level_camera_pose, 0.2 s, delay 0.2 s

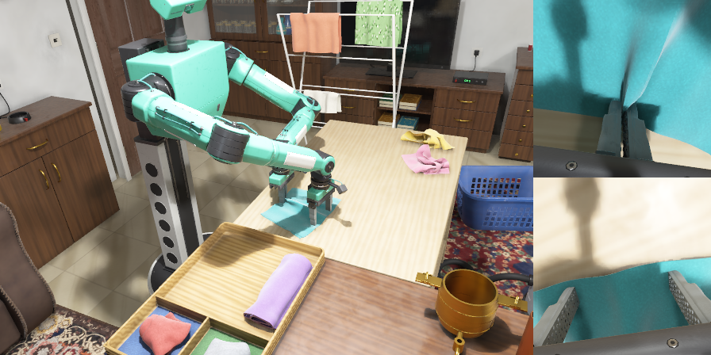R 134 873 1211, 0 100 0, -61 0 -79, 93. L 4 874 1325, 0 100 0, -50 0 -87, 4. Base. Camera 1668, -3 51 86, 100 7 0
R534718553500600500439500421093 L501718581500600500450500413004 B500500500

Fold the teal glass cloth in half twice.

R532719551500600500439500421100 L501719581500600500450500413001
